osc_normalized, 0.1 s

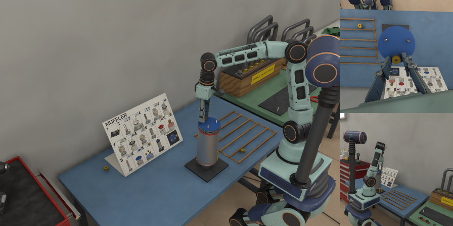R 391 238 312, 1 0 -100, -29 96 -1, 33. Base. Camera -362 1169 1144, 60 -56 -57, -69 -73 0

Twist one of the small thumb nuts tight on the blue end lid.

[0.002, 0.002, 0.000, 0.006, -0.005, 0.325, 0.51, 0.000, 0.000, 0.000]
